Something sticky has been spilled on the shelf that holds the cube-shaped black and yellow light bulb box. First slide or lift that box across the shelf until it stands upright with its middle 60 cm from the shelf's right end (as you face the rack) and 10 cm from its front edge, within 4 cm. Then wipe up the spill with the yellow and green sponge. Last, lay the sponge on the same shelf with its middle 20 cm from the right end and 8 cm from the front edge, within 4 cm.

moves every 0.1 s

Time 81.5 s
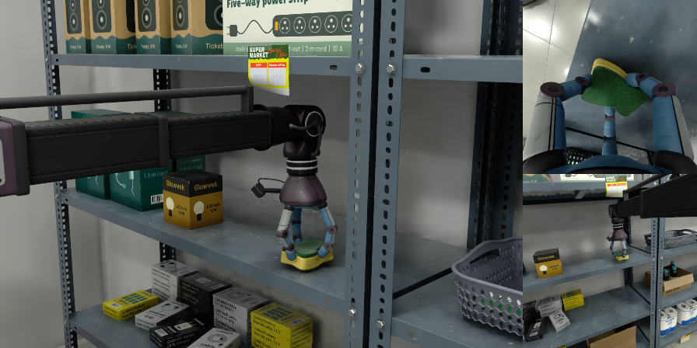C511 R521595535504600497573500568052t500466647i530517648m470517648e500533520

R500500499
hold
hold
hold
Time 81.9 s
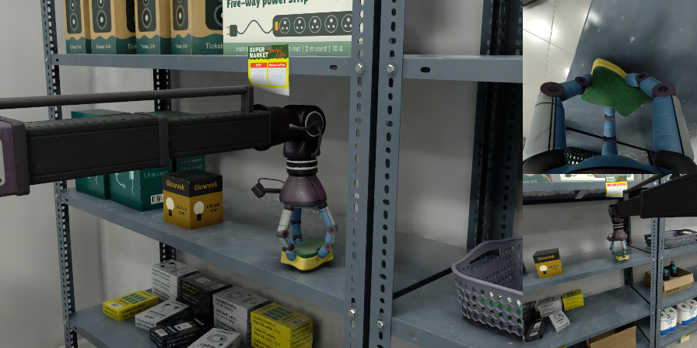C511 R521595534504600497573500568052t500466647i530517648m470517648e500533520

R500501500
R500502500
R500504500
R500504500
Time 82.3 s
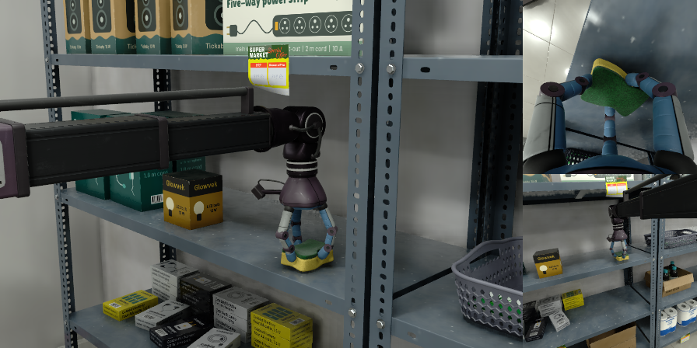C511 R521596534504600497573500568052t500466647i530517648m470517648e500534520

R500504500
R500504500
hold
hold
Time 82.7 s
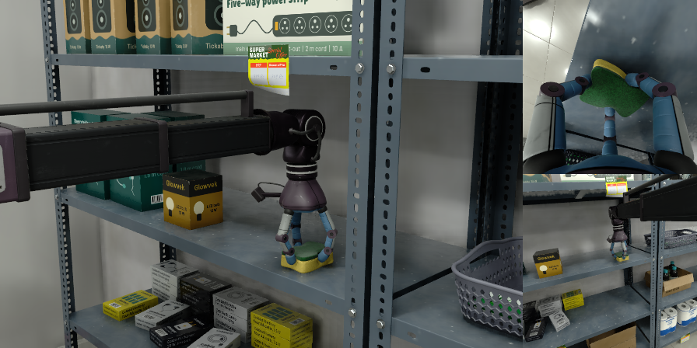C511 R521597534504600497573500568052t500466647i530517648m470517648e500535520

hold
Rt500504499
Rt500494502i503502501m497502501
Rt500471504i523514503m476513503
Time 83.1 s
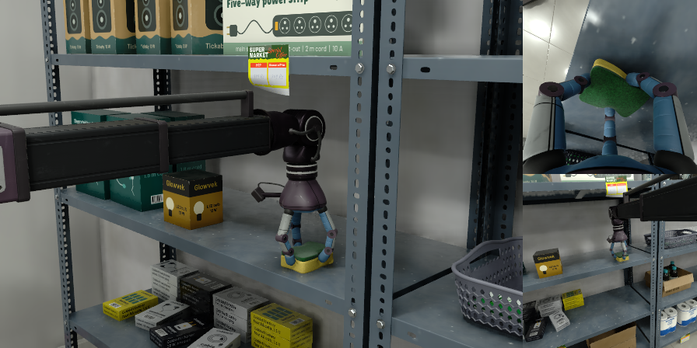C511 R521597534504600497573499568060t500461649i533519649m467519649e500535520

Rt500456500i538522499m464520500
R501501500t500460496i537521496m464521496
Rt500479495i522513495m478513495
Rt500492497
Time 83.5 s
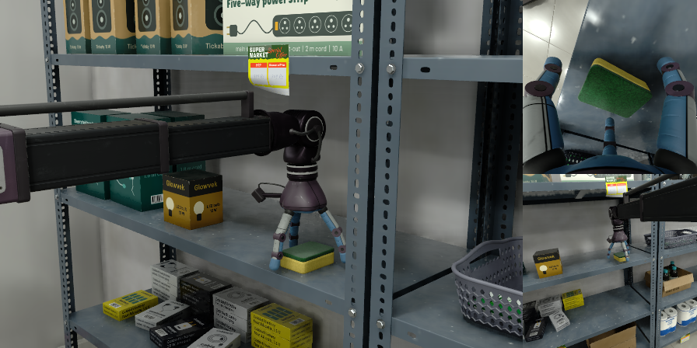C511 R521597534504600497573500568142t500419647i570541647m430540647e500536520

Rt500498499i502501499
hold
Rt500501500
Rt500501500
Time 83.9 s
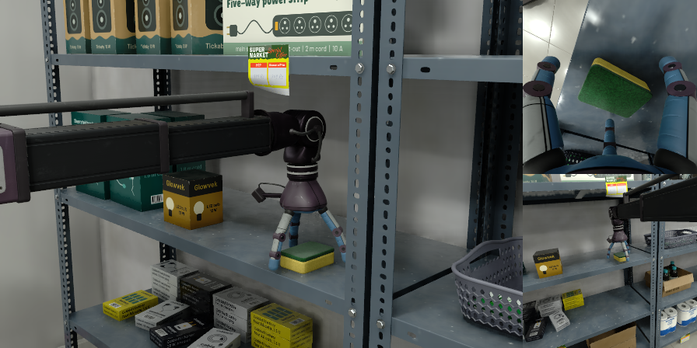C511 R521597534504600497573500568142t500418646i571541647m429541647e500536520

hold
hold
R498500498
R495500496
